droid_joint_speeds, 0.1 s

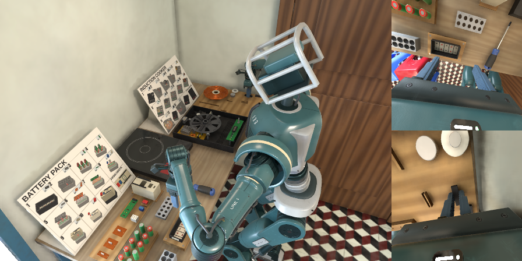R joints 75 89 -98 69 -82 68 -22, 330 -659 821, 0 0 -100, 0 -100 0, 13. L joints 61 81 -52 134 -87 99 52, 312 312 970, 0 -1 -100, 1 -100 1, 80. Torso joints 372. Base. Camera -57 912 1856, 34 -69 -64, -91 -41 -4

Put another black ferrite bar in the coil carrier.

[0.20, 0.15, 0.29, 0.16, -0.20, 0.46, 0.06, 1.00, 0.00, 0.00, 0.00, 0.00, 0.00, 0.00, 0.00, 0.27, 0.000, 0.000, 0.000, 0.00]
